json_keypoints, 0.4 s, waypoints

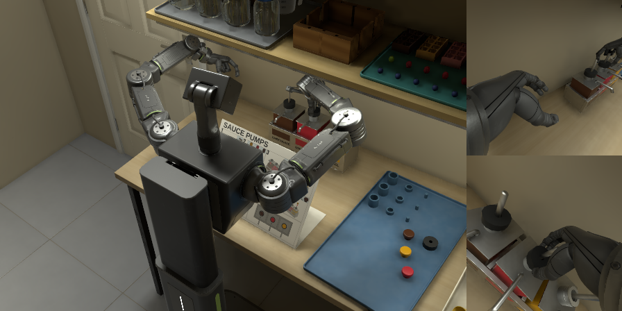R 625 -5 200, -1 0 -100, 99 16 -1, 39, tips 11 13 104, 20 65 105, 5 65 105, -8 34 51, -17 33 45. L 580 359 243, -16 -62 -77, -97 26 0, 49, tips 13 -8 104, 20 -70 106, 5 -70 106, -8 -34 55, -18 -33 50. Base. Camera -767 -805 1391, 56 50 -66, 62 -78 -6
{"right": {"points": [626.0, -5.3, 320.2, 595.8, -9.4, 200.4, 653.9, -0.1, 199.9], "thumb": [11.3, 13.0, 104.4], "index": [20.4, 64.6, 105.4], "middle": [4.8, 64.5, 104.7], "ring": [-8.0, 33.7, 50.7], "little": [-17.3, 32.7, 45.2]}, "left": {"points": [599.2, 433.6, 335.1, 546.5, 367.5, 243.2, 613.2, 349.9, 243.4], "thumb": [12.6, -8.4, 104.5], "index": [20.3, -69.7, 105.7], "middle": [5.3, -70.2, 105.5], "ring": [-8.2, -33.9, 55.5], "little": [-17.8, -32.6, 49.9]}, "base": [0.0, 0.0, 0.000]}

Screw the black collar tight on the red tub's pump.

{"right": {"points": [625.7, -4.3, 319.7, 603.3, -3.9, 199.8, 647.7, -4.7, 199.7], "thumb": [15.2, 28.8, 102.4], "index": [19.2, 55.5, 104.2], "middle": [4.8, 57.4, 103.0], "ring": [-7.9, 34.7, 47.5], "little": [-17.4, 33.7, 43.2]}, "left": {"points": [599.6, 433.6, 334.9, 547.0, 367.6, 242.9, 613.5, 350.1, 243.1], "thumb": [12.9, -7.7, 104.5], "index": [20.3, -69.5, 105.7], "middle": [5.2, -70.3, 105.5], "little": [-17.5, -32.5, 49.8]}, "base": [-0.1, 0.0, 0.000]}
